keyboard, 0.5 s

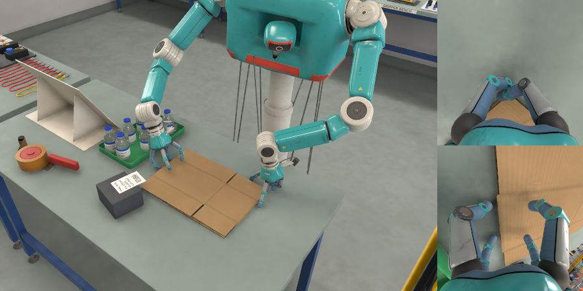R -174 944 1116, 33 91 -24, 10 -29 -95, 79, tips 0 -46 123, 47 0 124, 0 46 123, -46 0 123. L 215 962 993, 23 97 5, 79 -15 -59, 65, tips 0 -19 97, -9 0 106, 0 -97 107, -101 0 104. Base. Camera 969, 1 61 79, 100 -1 0

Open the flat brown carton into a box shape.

R> d14 r9 s10 ring 1 0 0 L> a9 r3 z2 middle 0 -6 -4
